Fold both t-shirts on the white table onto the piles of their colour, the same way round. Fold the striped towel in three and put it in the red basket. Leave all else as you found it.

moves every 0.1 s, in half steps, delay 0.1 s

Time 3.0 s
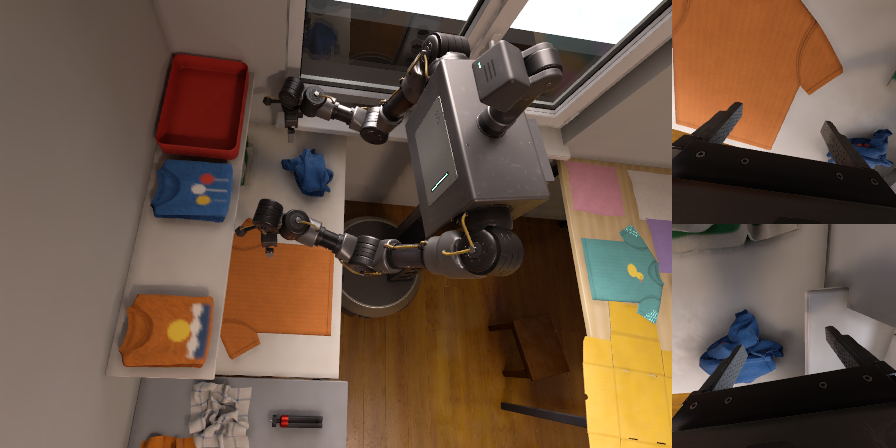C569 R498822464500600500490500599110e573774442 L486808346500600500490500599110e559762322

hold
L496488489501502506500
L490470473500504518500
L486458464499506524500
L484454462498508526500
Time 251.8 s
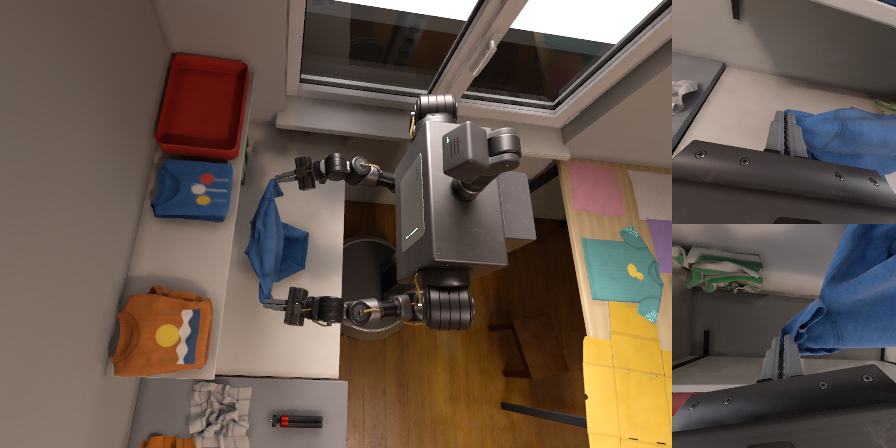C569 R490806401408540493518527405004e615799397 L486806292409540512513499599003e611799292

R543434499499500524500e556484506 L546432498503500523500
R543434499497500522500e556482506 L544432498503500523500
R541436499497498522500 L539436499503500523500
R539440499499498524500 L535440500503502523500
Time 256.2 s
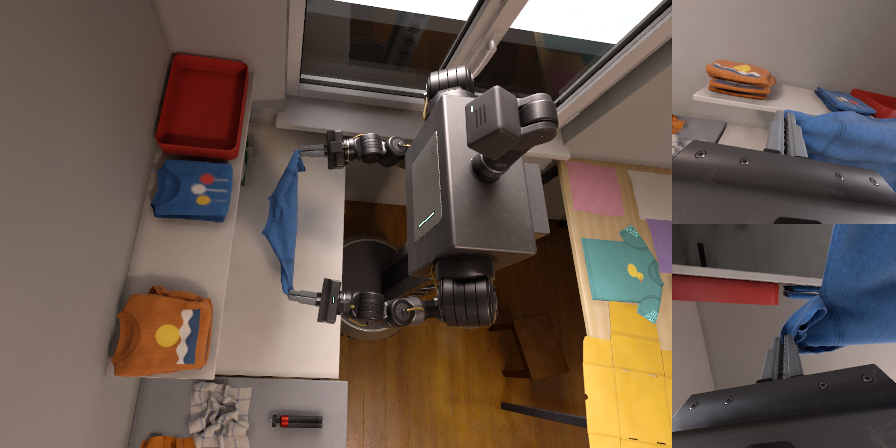C569 R507756401401507491511529405004e637767400 L503756292401507515515500599003e633767289

hold
hold
hold
hold
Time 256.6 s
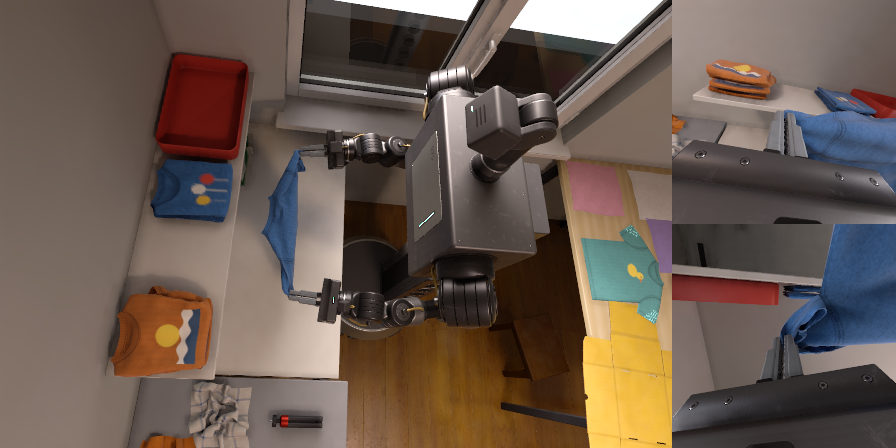C569 R507756401401507491511529405004e637767400 L503756292401507515515500599003e633767289

hold
hold
hold
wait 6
R522500501500500502500 L523498497
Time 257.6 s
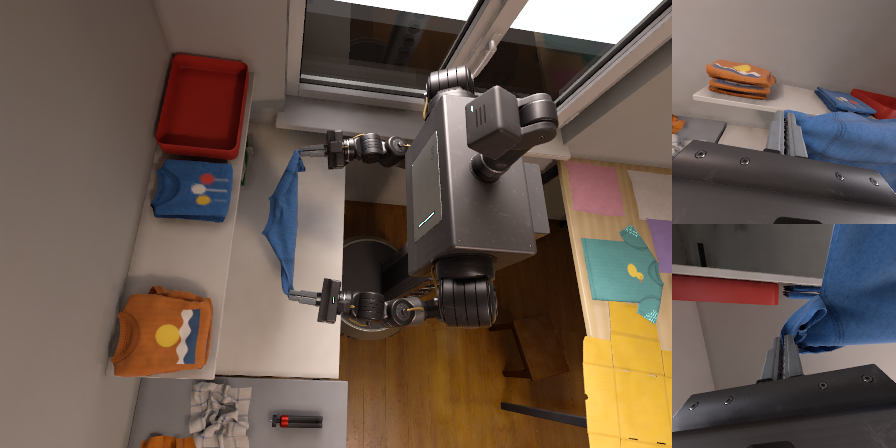C569 R507756401401507491511529405004e637767400 L503756292401507515515500599003e633767289

R545500500499498504500 L544498494502500502500
R564498500499496506500 L563498494501502506500
R571498502499496506500 L571498493501502506500
R573500502499498506500e575446505 L572500492501500506500
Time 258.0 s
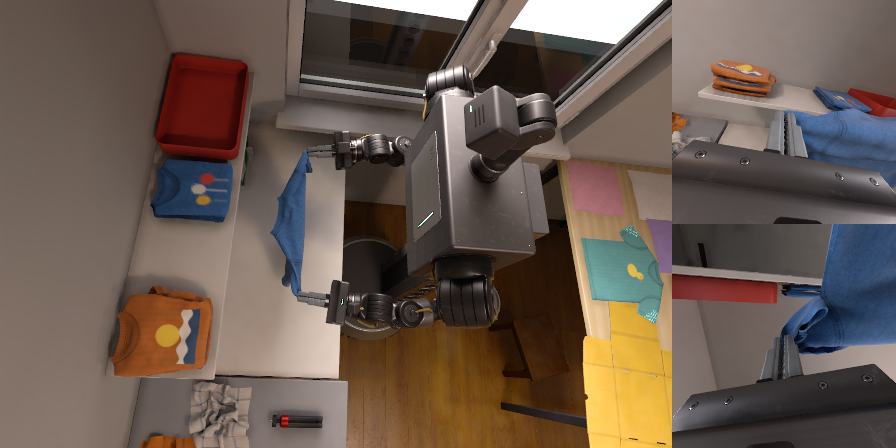C569 R514756401401505489512529405004e646763402 L511756291401505515515500599003e641762287

R569502501501498506500e571442502 L567502493
R564502500501498504500e565444504 L563502494501500504500
R560504499499498504500e556448506 L561502493501502504500
R555506500499496504500e545452508 L557506494501502504500
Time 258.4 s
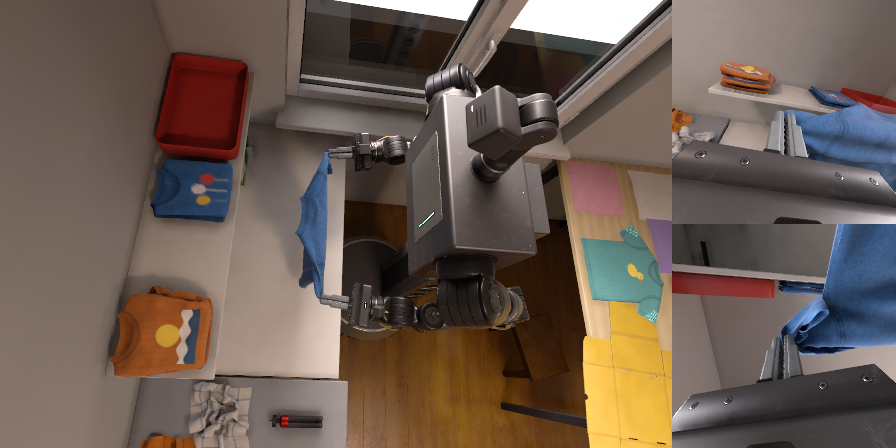C569 R530756401401502487513529405004e661751403 L526756289401502515515500599003e657750286

R551510499499496504500 L552512497499502504500
R547518500500496502500 L548518498500502502500
R543524499 L541522499500502502500
R533524499500496502500 L533524499500504502500
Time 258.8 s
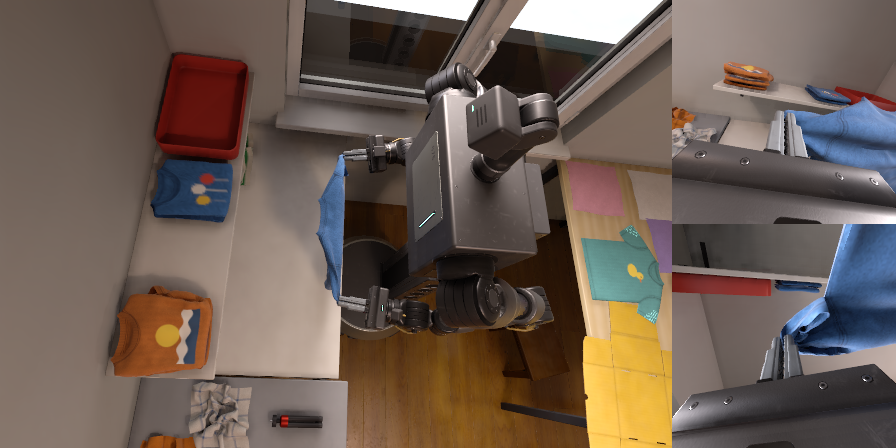C569 R541759400401499484515529406004e670741405 L537759289401500517517500599003e666740284

R523526499 L523526499
R508526500501498496500 L509528498501500496500
R498528500502500492500 L498528500500500492500
R489530502502502490500 L490530500498500489500
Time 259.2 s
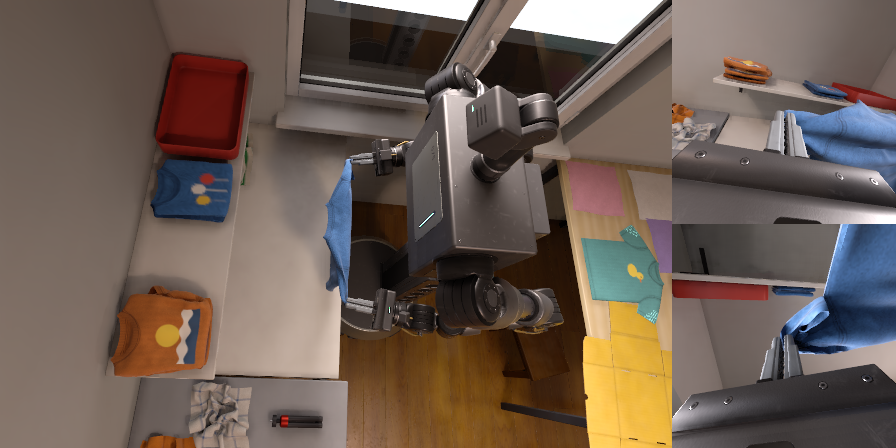C569 R547764400402500482517529406004e673737407 L543764289402500519519500598003e668737283

R487530501503502488500 L488530499496498489500
R485530501501502488500 L486530499496498489500
R484532500501502488500 L484532500499498487500
R479532501503504488500 L479532501499498487500
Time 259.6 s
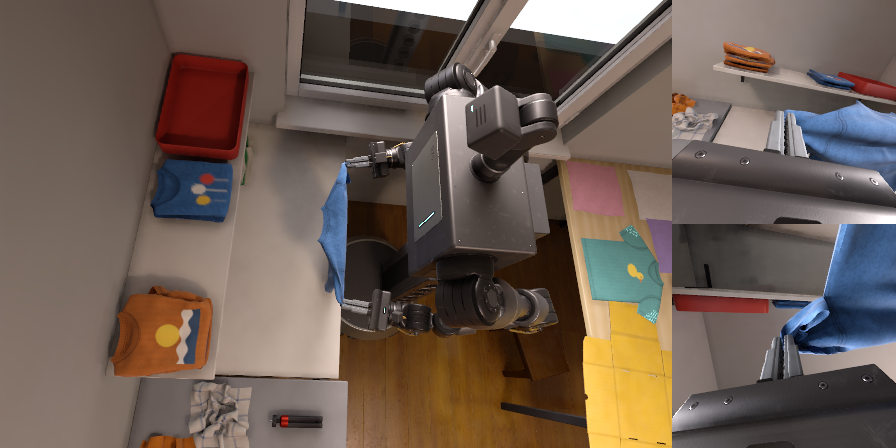C569 R544771400402508483519529406004e671740407 L540770289402508518518500598003e666740283

R475532501503504488500 L473532500497498487500
R469534501501504486500 L467534499497498487500
R463534502501504486500 L463534500499498487500
R458534503503504486500 L459534501499498487500
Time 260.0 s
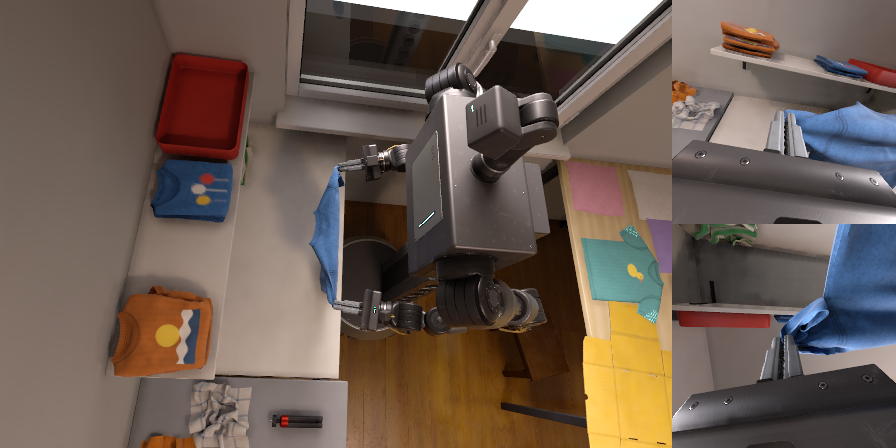C569 R539778400403517485519528406004e666746405 L535778289403517517517500599003e662746284

R454534504503504486500 L454534502497498485500
R452536504501504486500 L452536502497496485500
R450536503501504488500 L451538501497496487500
R450538503503504488500 L451538501499498487500e447540515
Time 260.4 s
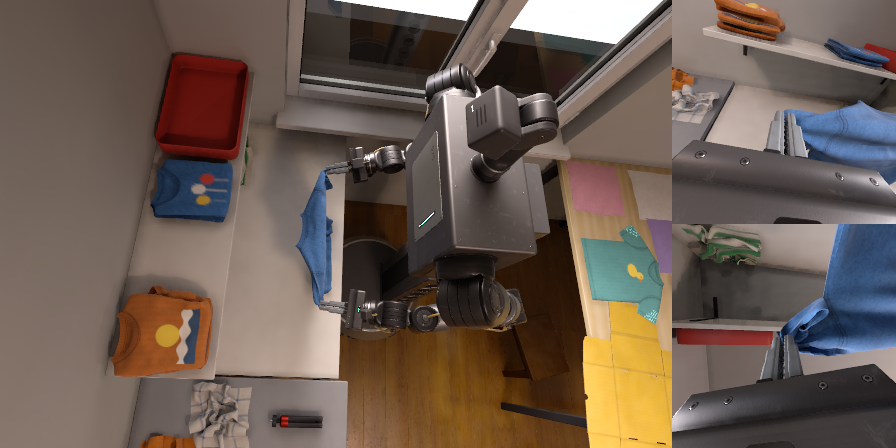C569 R529785401404526488520528406004e657754403 L525785289405527515515500599003e653754286

R451538501503504486500 L449538501499498487500e446538514
R451542501501502486500 L449542501497498487500
R448544503501502488500 L449546501497498487500
R446548504503504488500 L446548502499498487500
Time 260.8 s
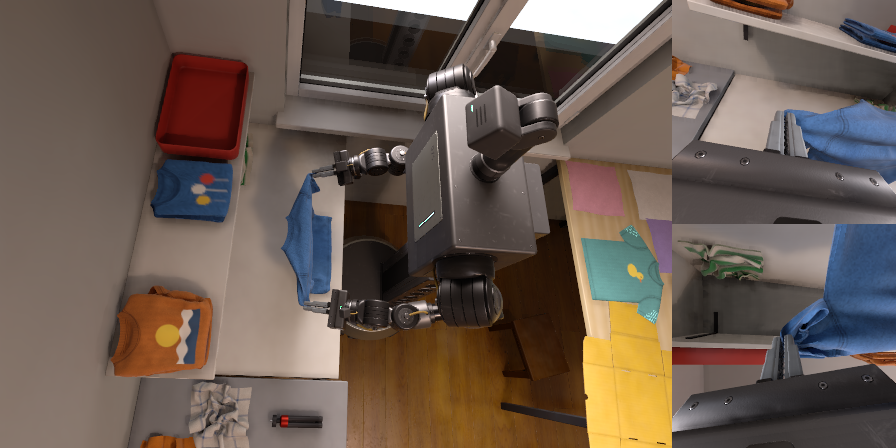C569 R518794401407535490520527406004e646763401 L514794290407535513514500599003e641762288

R444550502501504488500 L444548502499498487500
R444550502501502488500 L444550502499498487500
R446548502501502488500 L447550500499498487500
R448548503503502488500 L449548501499498487500
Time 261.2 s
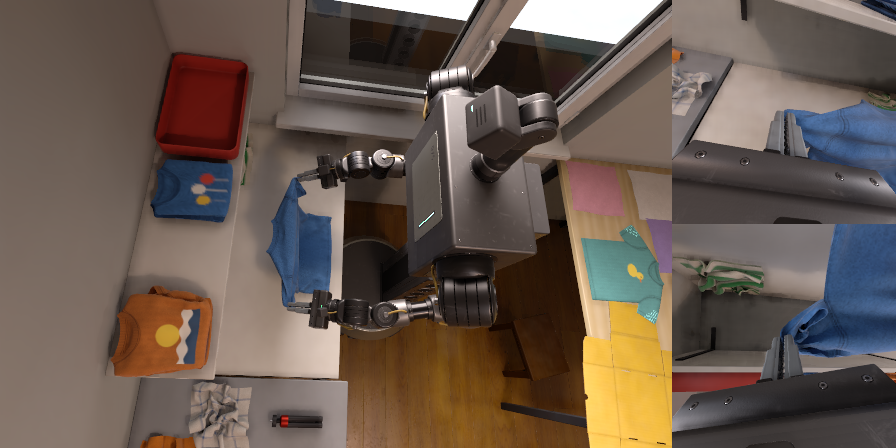C569 R506805402410543492521526406004e632769400 L502805290411543511512500599003e627769289

R450546503503504488500 L451544501499498487500
R454540502500502490500 L452540502498498489500
R456538502500502492500 L454538502498498491500
R456536502502502492500 L457536501497500493500
